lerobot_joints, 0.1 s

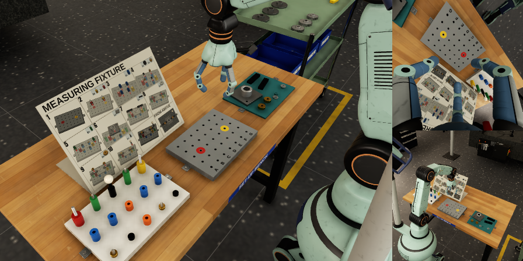R joints 1 6 105 0 61 -107, 421 -11 1095, 0 -1 -100, -27 96 0, 67, tips 0 -49 147, 33 19 147, -33 19 147. Torso joints 281. Base. Camera 4 610 1619, 45 -57 -69, -78 -63 1
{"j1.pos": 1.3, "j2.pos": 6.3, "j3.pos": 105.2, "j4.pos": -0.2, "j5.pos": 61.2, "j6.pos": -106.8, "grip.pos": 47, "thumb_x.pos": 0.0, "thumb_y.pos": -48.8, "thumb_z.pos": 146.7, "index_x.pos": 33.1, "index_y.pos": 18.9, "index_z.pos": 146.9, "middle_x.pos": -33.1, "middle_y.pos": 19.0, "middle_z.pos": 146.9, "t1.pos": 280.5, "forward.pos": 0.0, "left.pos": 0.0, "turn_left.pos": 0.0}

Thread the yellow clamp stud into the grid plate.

{"j1.pos": -5.0, "j2.pos": 10.3, "j3.pos": 103.1, "j4.pos": -0.9, "j5.pos": 59.0, "j6.pos": -104.8, "grip.pos": 36, "thumb_x.pos": 0.0, "thumb_y.pos": -36.8, "thumb_z.pos": 146.7, "index_x.pos": 28.1, "index_y.pos": 15.9, "index_z.pos": 146.9, "middle_x.pos": -28.1, "middle_y.pos": 15.9, "middle_z.pos": 146.9, "t1.pos": 280.5, "forward.pos": 0.0, "left.pos": -0.3, "turn_left.pos": 0.0}
